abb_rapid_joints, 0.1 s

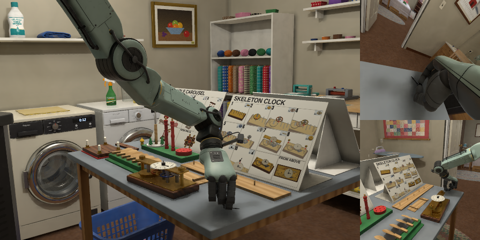R joints 20 26 36 -33 -90 133, 432 -272 11, -6 -4 -100, -82 -57 7, 0, tips 22 41 128, 25 67 131, 8 53 79, -13 50 70. Torso joints 841. Base. Camera -456 -642 415, 86 49 -16, 49 -87 -3
MoveAbsJ [20.5,26.4,36.4,-33.2,-89.8,132.7], vmax, fine, tool0;
g_MoveTo 0.0;
Set_thumb [22.3,41.0,128.4];
Set_index [24.7,67.4,130.7];
Set_middle [8.1,52.8,78.6];
Set_ring [-13.4,50.1,70.0];
Set_torso [841.2];
Set_base [0.0,0.0,0.0];

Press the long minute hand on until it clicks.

MoveAbsJ [20.5,24.9,41.1,-33.1,-93.1,131.1], vmax, fine, tool0;
Set_thumb [23.3,45.0,127.4];
Set_index [25.0,65.2,129.5];
Set_middle [8.1,52.8,79.6];
Set_ring [-13.3,49.5,70.7];
Set_base [0.1,0.0,0.0];
